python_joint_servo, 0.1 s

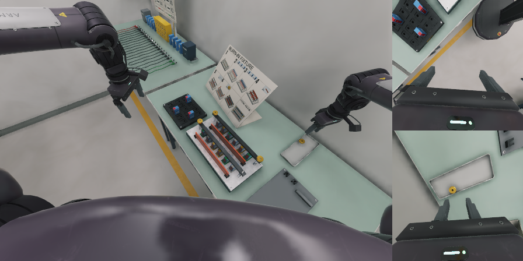R joints 96 53 -126 52 -67 21 -108, 530 -535 125, -1 0 -100, -34 94 0, 40. L joints 128 45 -132 97 -72 24 37, 508 283 273, 0 -1 -100, -99 16 0, 110. Torso joints 846. Base. Camera 126 4 693, 54 4 -84, 7 -100 0
right.servo_j([1.671, 0.929, -2.194, 0.906, -1.170, 0.373, -1.889])
right.gripper.move(0.040)
left.servo_j([2.227, 0.780, -2.312, 1.699, -1.263, 0.418, 0.654])
left.gripper.move(0.110)
torso.move(0.846)
base.move(0.000, 0.000, 0.000)

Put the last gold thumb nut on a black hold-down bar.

right.servo_j([1.577, 0.868, -2.210, 0.758, -1.109, 0.447, -2.085])
left.servo_j([2.230, 0.780, -2.311, 1.698, -1.268, 0.422, 0.652])
torso.move(0.844)
